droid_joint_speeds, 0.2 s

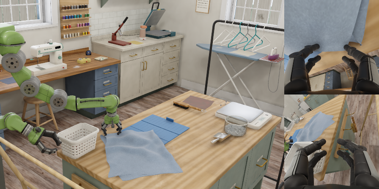R joints -51 -45 80 60 -4 -45 155, 444 180 1036, 66 53 -53, 28 -83 -48, 28, tips 19 -22 146, 18 22 147, -18 22 147, -18 -22 147. L joints 49 27 23 43 19 -110 34, 380 656 922, -19 22 -96, -67 -75 -3, 63, tips 18 39 147, 18 -40 147, -18 -39 147, -18 39 147. Torso joints 832. Camera 1706 -711 1924, -58 73 -36, 77 64 5

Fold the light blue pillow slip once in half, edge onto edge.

[0.00, -0.01, 0.00, 0.01, 0.00, 0.00, 0.00, 0.78, 0.000, 0.000, 0.000, 0.000, 0.000, 0.000, 0.000, 0.000, 0.000, 0.000, 0.000, 0.000, 0.00, -0.01, 0.01, 0.01, 0.00, -0.01, 0.00, 0.57, 0.000, -0.017, 0.000, 0.000, 0.032, -0.005, 0.000, 0.018, 0.000, 0.000, -0.018, 0.000, 0.000]
